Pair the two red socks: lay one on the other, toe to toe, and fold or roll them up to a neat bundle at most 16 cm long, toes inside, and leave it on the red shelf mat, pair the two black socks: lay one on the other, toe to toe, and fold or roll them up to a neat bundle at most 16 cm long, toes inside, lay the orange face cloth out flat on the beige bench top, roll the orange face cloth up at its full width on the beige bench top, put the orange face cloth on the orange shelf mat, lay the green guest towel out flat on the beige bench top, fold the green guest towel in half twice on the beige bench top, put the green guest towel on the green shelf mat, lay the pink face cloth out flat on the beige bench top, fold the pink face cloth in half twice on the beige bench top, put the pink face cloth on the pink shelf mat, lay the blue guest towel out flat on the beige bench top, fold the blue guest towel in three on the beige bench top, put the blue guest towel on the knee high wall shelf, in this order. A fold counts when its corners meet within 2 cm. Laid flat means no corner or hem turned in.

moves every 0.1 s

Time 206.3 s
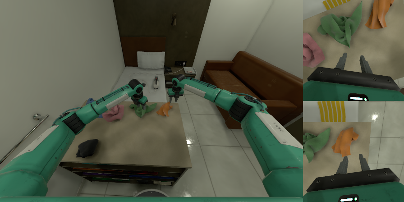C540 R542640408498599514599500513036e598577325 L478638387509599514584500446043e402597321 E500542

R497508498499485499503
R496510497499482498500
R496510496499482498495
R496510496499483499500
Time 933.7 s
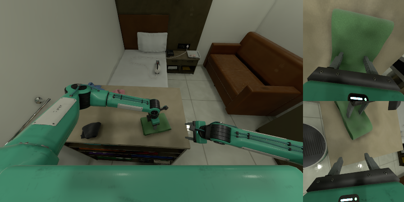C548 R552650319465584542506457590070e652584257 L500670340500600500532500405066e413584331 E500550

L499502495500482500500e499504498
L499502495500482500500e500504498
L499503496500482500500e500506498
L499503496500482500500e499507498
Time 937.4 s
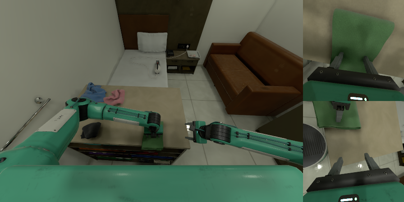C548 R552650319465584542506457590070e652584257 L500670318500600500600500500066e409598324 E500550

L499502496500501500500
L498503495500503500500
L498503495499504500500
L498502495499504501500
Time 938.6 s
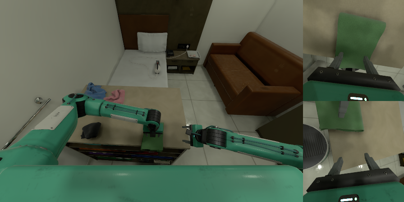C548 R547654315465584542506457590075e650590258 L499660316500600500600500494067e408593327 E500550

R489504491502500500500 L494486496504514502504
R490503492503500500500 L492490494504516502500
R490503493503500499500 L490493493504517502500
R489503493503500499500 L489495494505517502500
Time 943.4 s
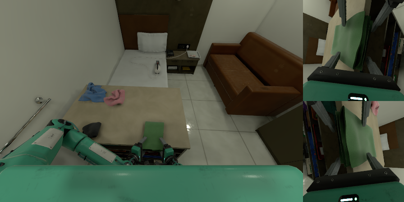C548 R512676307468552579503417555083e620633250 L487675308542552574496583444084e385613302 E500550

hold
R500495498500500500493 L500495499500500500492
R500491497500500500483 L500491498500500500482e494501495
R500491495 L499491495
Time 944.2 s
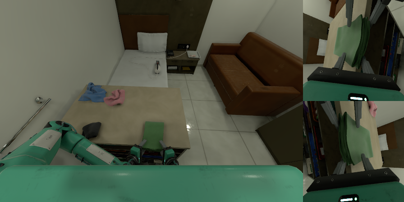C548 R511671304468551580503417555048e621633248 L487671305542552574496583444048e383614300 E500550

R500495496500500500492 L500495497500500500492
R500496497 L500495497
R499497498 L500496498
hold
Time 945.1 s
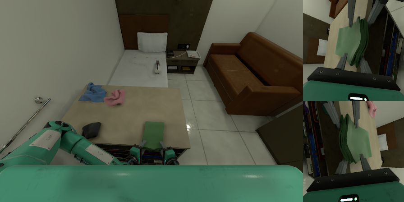C548 R511669303468551580503417555041e621633248 L487669304542552574496583444040e383614300 E500550

R499501498500500500488 L500501498500500500488
R500501498
R500501498500500500490 L499501498501500500490
R500502498500500500490 L499502498501500500490
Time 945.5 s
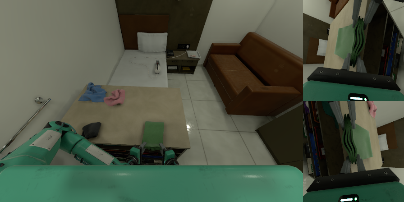C548 R511670303468551579503417555019e621633247 L487669304542552574496583444018e383614300 E500550

R500502498500500500494 L500502498500500500494
R500501498 L500501497
R500501498 L500501497
R500501498
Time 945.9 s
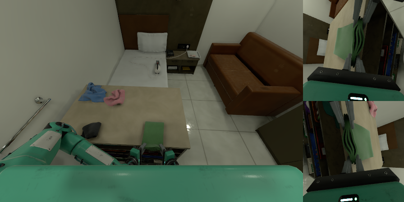C548 R511671302468551579503417555014e620633247 L487670303542552574496583444014e383615299 E500550

hold
hold
R500500499500500500495 L500500499500500500495
hold
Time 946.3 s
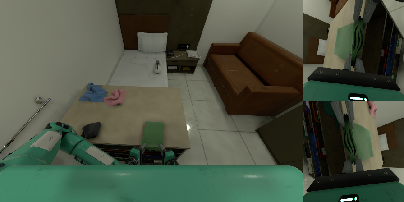C548 R511671302468551580504417555012e620633247 L487671303542552574496583444012e383615299 E500550

hold
hold
R500499499500500500494 L500499499500500500494
R500499499500500500494 L500499499500500500494
R500500499500500499495 L499499499500500500495
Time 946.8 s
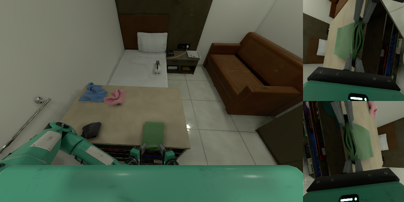C548 R511671302468551580504417555010e620633247 L487671303542552574497583444011e383615299 E500550

R500500499500500499495 L499500499500500500495
R500500499500500500495 L500500499500500500495
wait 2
R500499499
hold
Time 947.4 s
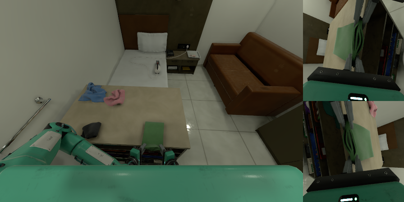C548 R511671302468551580504417555010e620633247 L487671303542552574497583444010e383615299 E500550

hold
hold
R500492500 L500492500
R500486500 L500486501e499493505
R500490500 L499489501e500494505
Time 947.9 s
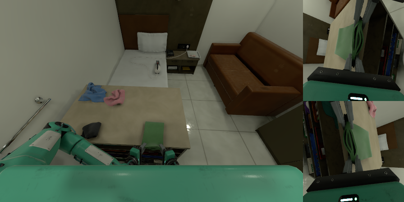C548 R511668302468552579503417556010e621633247 L487668304542552574497583444010e383614300 E500550

R500496500
L500499499501500501500
L500499499
hold
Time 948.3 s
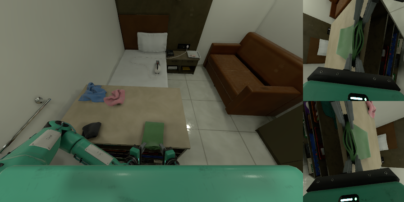C548 R511667302468552579503417555010e621633247 L487667304542552574496583444010e383614300 E500550

R500499499
R500496499e500495504 L500495499e499495500
R500489499e500488504 L500489499e499488500
R500482499e500482502 L500482499e499481500
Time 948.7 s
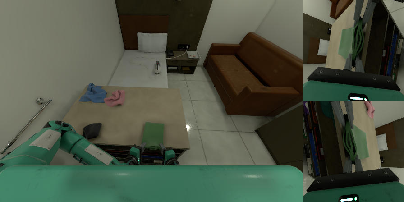C548 R511667302468552579504417555010e621634248 L487667304542552574496583444010e383615300 E500550

R500476499e500479501 L500476499e499478501
R500471499e501478501 L499471499e498476501
R500474499e500479500 L499474499e499477501
R500479499e500479500 L500479499e500478501
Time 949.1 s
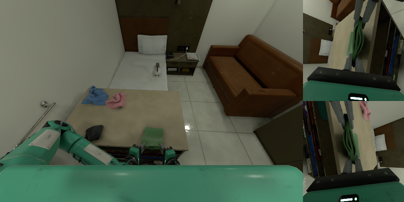C548 R511665302468552579503417556010e621634248 L487665304542552574496583444010e382614300 E500550

R500479499e500479500 L500479499e500479500
R500477499e500479500 L500477499e499478500
R500478499e500479500 L500478499e499478500
R500479499e500479501 L500479499e500478501
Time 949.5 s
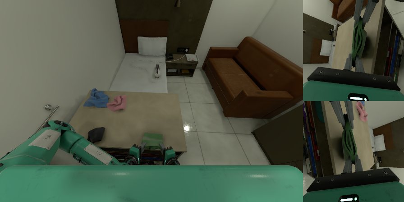C548 R511666302468552579503417555010e621634248 L487665304542552574496583444010e382614300 E500550

R500479499e500479501 L500479499e500478501
R500481499e500479500 L500481500e500479500
R500487499e500482500 L500487499e500482500
R500494499e500490500
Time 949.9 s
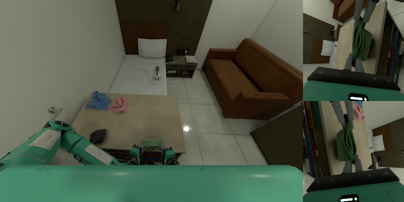C548 R511667302468552579503417555010e621633248 L487667304542552574496583444010e383614300 E500550

Re500498500
hold
hold
hold
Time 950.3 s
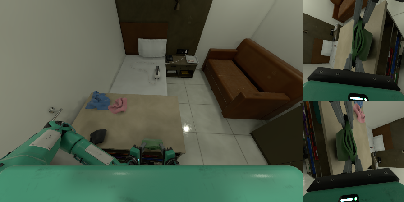C548 R511667302468552579503417555010e621633248 L487667304542552574496583444010e383614300 E500550

hold
hold
hold
hold
R500492509498500500500 L500492509498500500500
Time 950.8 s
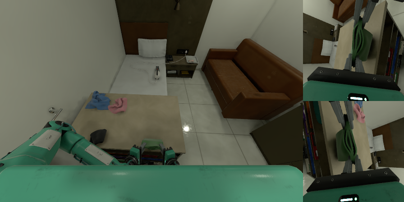C548 R511667302468552579503417555010e621633248 L487667304542552574496583444010e383614300 E500550

R501485518496500500500 L500485518496500500500
R501482522494499500500 L501482522494501501500
R501483522494500500500 L502482522494501501500e495475516
R501482521494500500500 L501482521495500500500e496475516
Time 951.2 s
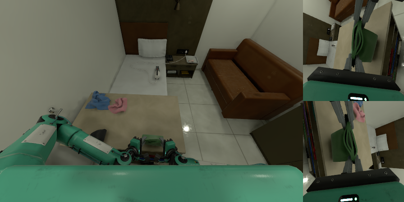C548 R512661311467558575504421562010e621631256 L487661312542558570495578438010e380605305 E500550

R502481521494500500500 L501481520495500500500
R501480521494500500500 L501481520494500501500
R501481520494500500500 L502480521494500501500
R501479519496499501500 L501478519496501500500
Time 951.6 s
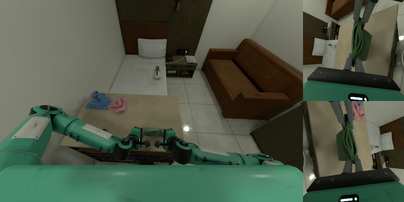C548 R512653320467564570504427569010e621628266 L488652322541564565495573432010e379595311 E500550

R502475517498499501500e503487523 L501476517497501499500e495474509
R502473516498499501500 L501473516e495473509
R501472517 L500472516499501500500e495473508
R500472516499499501500 L501472516498501499500e495474507
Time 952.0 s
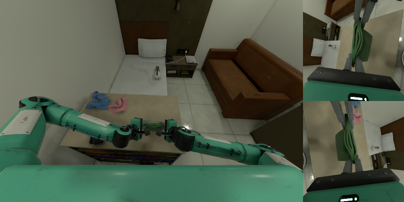C548 R513642328465565567504429570010e622623275 L488642330543565563495571430010e377584314 E500550

R500472515499499501500 L501473516e496474506
R501471515498499501500 L501472515499501499500e496473505
R501470514 L501471514
R501470512 L500470513499501500500
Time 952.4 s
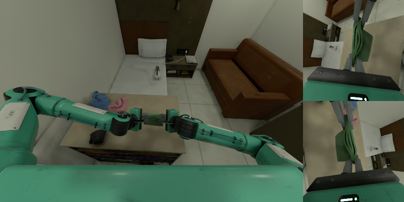C548 R513629335463566566504430572010e621617284 L489629337545565561495570429010e375573316 E500550

R501470511500500501500 L500469512
R501469511501499501500 L500468510500501499500
R501468510 L501468509501501499500
R500468509 L501468509e498475501
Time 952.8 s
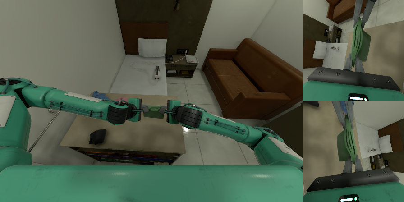C548 R514616340462565566504430571010e621612291 L489616342546565561495570429010e373563316 E500550

R501468509501500501500 L500469509501500499500e498474500
R501468509 L501469509
R501469509501499501500 L502469509501501499500
R500469509 L501468509
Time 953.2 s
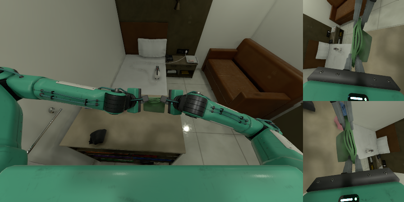C548 R514604344461564567504429570010e619606298 L490604346547563561496571430010e372552316 E500550

R500471509501499500500 L500470508
R500481505 L500481505
hold
hold
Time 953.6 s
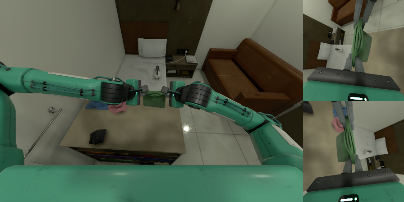C548 R514595347460563567503428569010e618602303 L490595349548563562496572430010e372547315 E500550

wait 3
L500500498
hold
R501499498
L500499498
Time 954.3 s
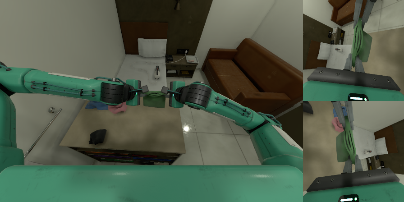C548 R514595347460563567504428569010e618602302 L490595349548563562496572430010e372547315 E500550

hold
hold
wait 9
B500500495
B499500486
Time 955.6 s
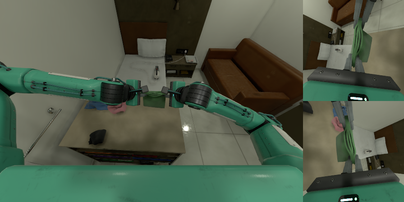C548 R514595347460563567503428569010e618602303 L490595349548563562496572430010e372547315 E500550

B499499476
B498498467
B498498458
B498498449
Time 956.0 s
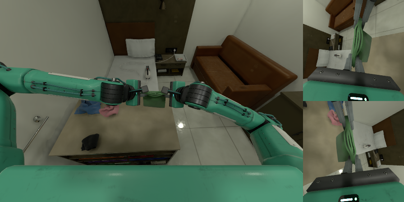C548 R514595347460563567503428569010e617602305 L490595349548563562496572430010e370547313 E500550

B497498442
B496498436
R500499498 L500499498501501500500 B496498430
B497498426
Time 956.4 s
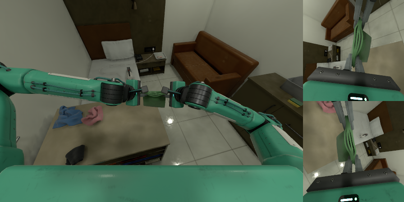C548 R514595347460563567503428569010e616602306 L490595349548562562496572431010e369547312 E500550

R500499499500501501500 B496497422
B496497420
B496497419
B496498419
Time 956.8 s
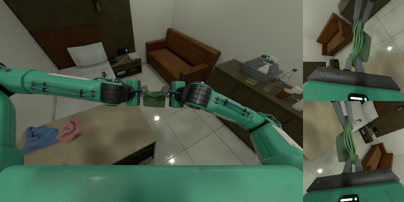C548 R514595347460563567504428569010e615602306 L490595349548562562496572431010e368547311 E500550

R500499498 B496497420
B496497422
B496497426
B496498431
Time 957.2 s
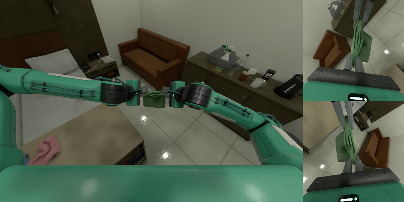C548 R514595347460563567504428569010e618602302 L490595349548562562496572431010e371547315 E500550

B497498437
B497498443
B498498451
B498499459
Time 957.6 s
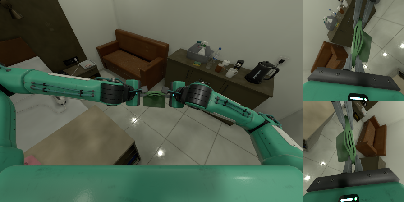C548 R514595347460563567504428569010e617602304 L490595349548562562496572431010e370547313 E500550

B498499468
B499499477
B500500487
B500500494
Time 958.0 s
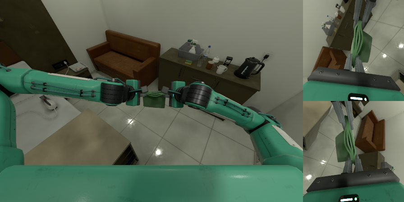C548 R514595347460563567504428569010e618602303 L490595349548562562496572431010e371547315 E500550

B500500495
B500500490
B500500482
B500499475
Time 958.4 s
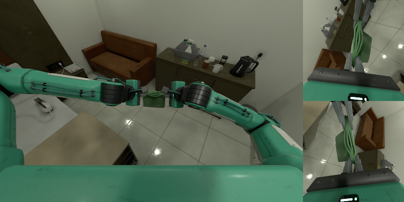C548 R514595347460563567504428569010e618602304 L490595349548562562496572431010e371547314 E500550

B500499469
B500500463
B500500456
B501500450
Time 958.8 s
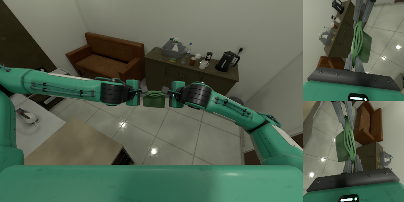C548 R514595347460563567504428569010e618602302 L490595349548562562496572431010e372547315 E500550

L500499498 B501499445
B500499440
B500499436
B501499431
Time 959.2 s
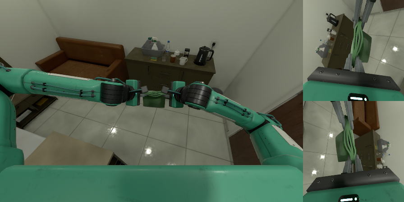C548 R514595347460563567504428569010e616602305 L490595348548562562496572431010e369547312 E500550

B501499427
B500499424
B500499421
B501499419
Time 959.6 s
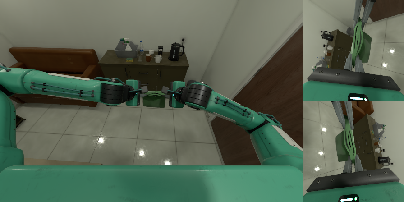C548 R514595347460563567504428569010e616602306 L490595348548562562496572431010e369547311 E500550

B501500417
B500499416
B500499415
B501499415
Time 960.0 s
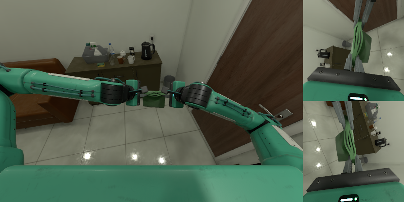C548 R514595347460563567504428569010e616602306 L490595348548562562496572431010e368547311 E500550

B501499415
B501499416
B500499418
B500499420
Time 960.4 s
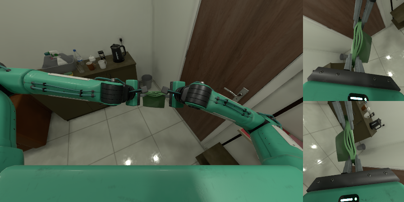C548 R514595347460563567504428570010e616602306 L490595348548562562496572431010e369547311 E500550

B501499423
B501499426
B500499429
B500500433
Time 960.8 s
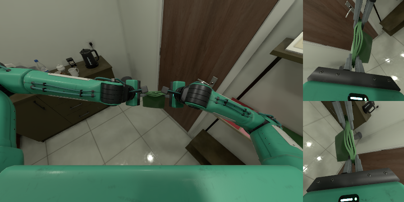C548 R514595347460563567504428570010e616602305 L490595348548562562496572431010e369547311 E500550

B501500438
B501499443
B500499448
B500500453
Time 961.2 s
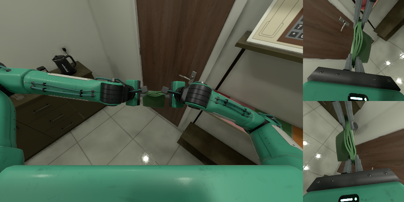C548 R514595347460563567504428570010e617602304 L490595348548562562496572431010e370547313 E500550

B500500459
B500499466
B500499473
B501500479
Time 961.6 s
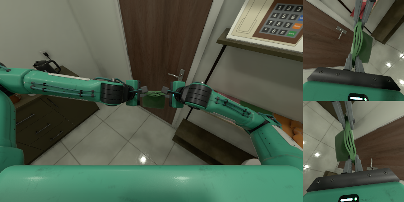C548 R514595347460563567504428569010e617602303 L490595349548562562496572431010e370547314 E500550

B501500485
B500500492
B501500495
B506498488
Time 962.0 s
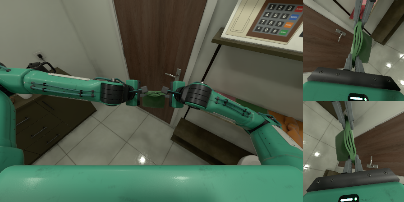C548 R514595347460563567504428569010e618602303 L490595349548562562496572431010e371547315 E500550

B512495476
B518493463
B523491452
B528488442
